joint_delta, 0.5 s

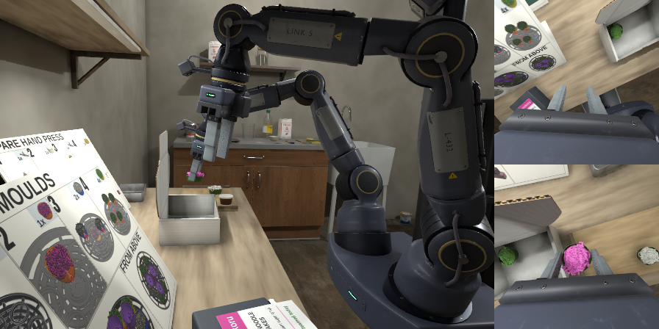R joints -2 26 -12 77 -16 60 5, 566 -342 124, 25 -5 -97, -17 -99 0, 55. L joints -26 24 -2 66 -16 88 -7, 503 110 262, 14 -8 -99, -50 -87 0, 40. Torso joints 380. Base. Camera 515 718 346, -11 -98 -17, -99 11 3

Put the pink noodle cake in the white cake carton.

R424542530490483503530498
